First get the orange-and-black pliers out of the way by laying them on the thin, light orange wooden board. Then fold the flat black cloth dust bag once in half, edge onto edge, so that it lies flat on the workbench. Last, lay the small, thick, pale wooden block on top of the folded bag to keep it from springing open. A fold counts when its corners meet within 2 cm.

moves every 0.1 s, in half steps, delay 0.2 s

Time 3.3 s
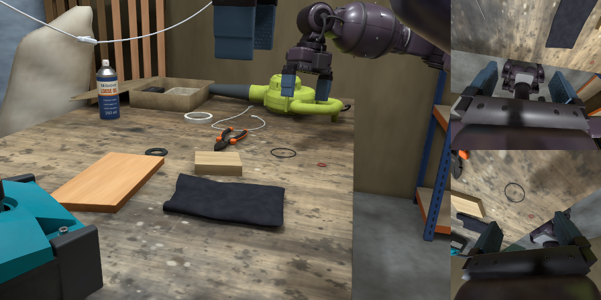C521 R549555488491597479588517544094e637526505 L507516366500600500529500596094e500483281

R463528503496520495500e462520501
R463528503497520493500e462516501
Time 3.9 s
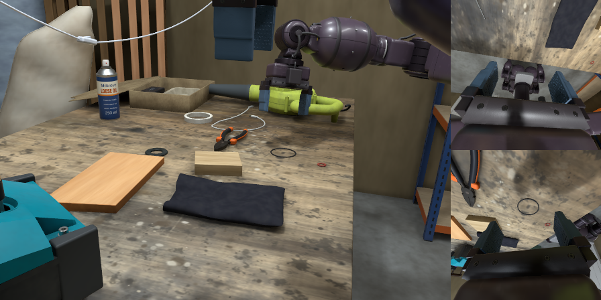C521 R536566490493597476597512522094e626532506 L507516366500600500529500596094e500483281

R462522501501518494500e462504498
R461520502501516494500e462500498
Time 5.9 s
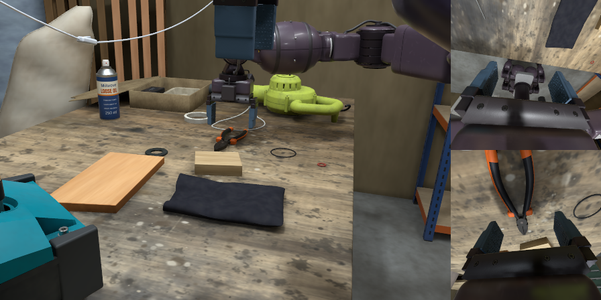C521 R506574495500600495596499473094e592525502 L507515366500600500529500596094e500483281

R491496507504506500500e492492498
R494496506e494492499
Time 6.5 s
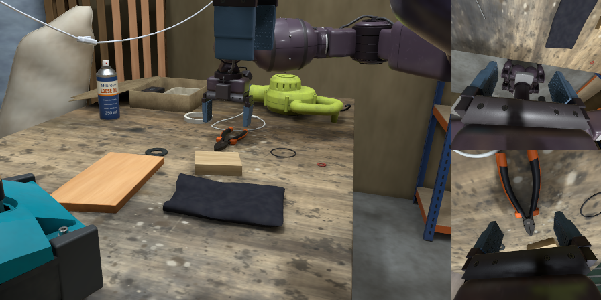C521 R503573497500600500595500467094e590522501 L507516366500600500529500596094e500483281

hold
hold
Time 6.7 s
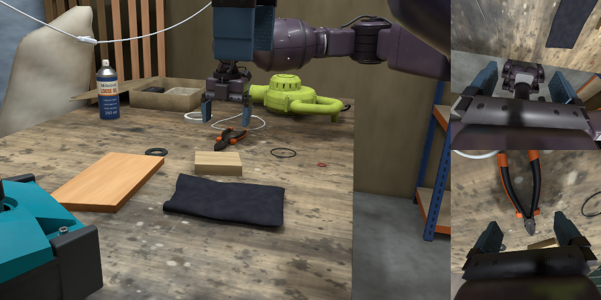C521 R503573497500600500594500467094e589522501 L507516366500600500529500596094e500483281

R502514501500500500488
R503528502
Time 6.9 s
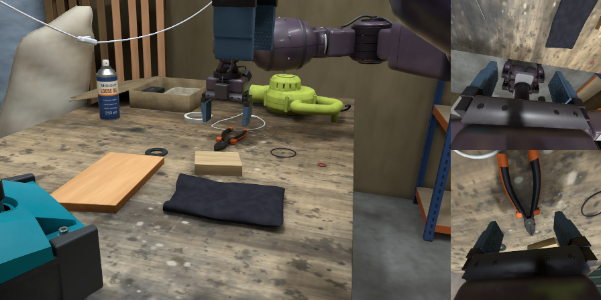C521 R503573497500600500594500467094e589522501 L507516366500600500529500596094e500483281

R503536502
R502534504
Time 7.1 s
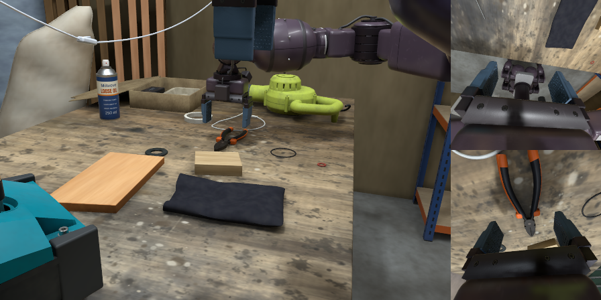C521 R503575497500600500594500467094e589522501 L507516366500600500529500596094e500483281

R503532502
R502532501
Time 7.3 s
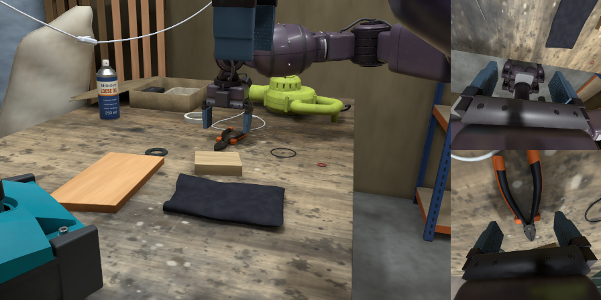C521 R503578497500600500594500467094e589524501 L507516366500600500529500596094e500483281

R500532500
R500528500500502500500
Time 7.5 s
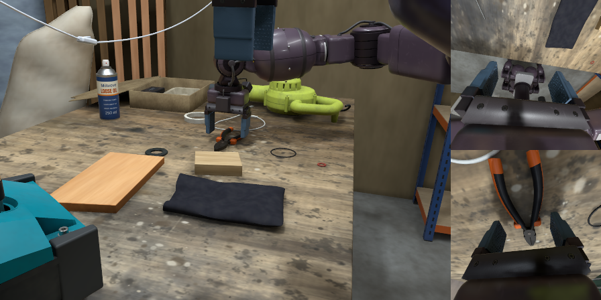C521 R504582498500600500594500467082e590525501 L507516366500600500529500596094e500483281

hold
R502504501
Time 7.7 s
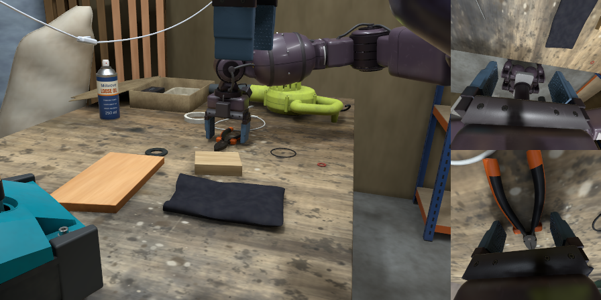C521 R504585498500600500594500467082e589526501 L507516366500600500529500596094e500483281

hold
R500502500500500500460
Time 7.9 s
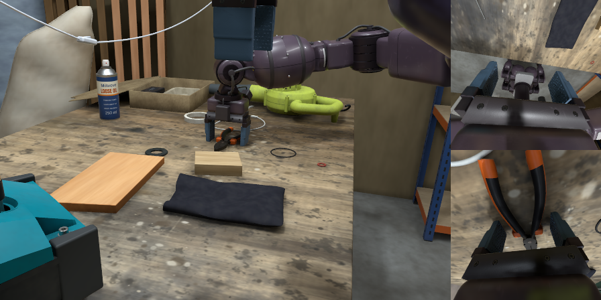C521 R504587498500600500594500466082e589527501 L507516366500600500529500596094e500483281

R500500500500500500460
R500500500500500500460
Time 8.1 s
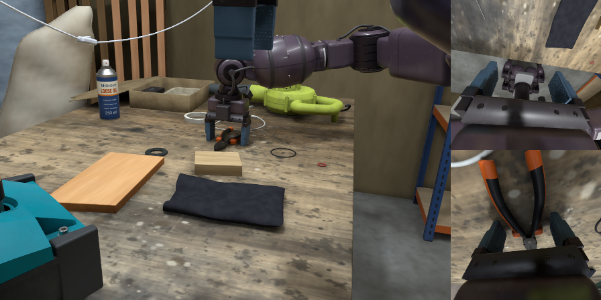C521 R504587498500600500594500466082e589527501 L507516366500600500529500596094e500483281

hold
hold
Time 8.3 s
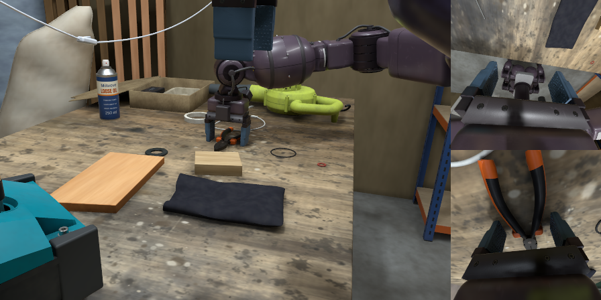C521 R504587498500600500594500466082e589527501 L507516366500600500529500596094e500483281

R500500500500500500460
R500500500500500500460
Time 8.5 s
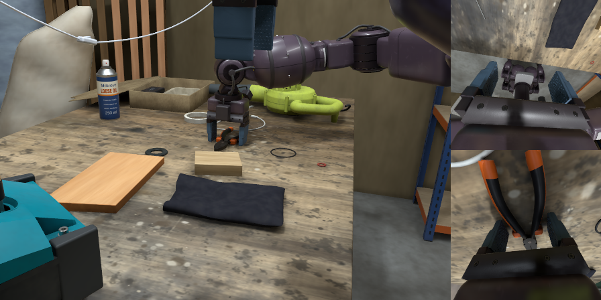C521 R504587498500600500594500466065e589527501 L507516366500600500529500596094e500483281

R500500500500500500490
R500500500500500500490
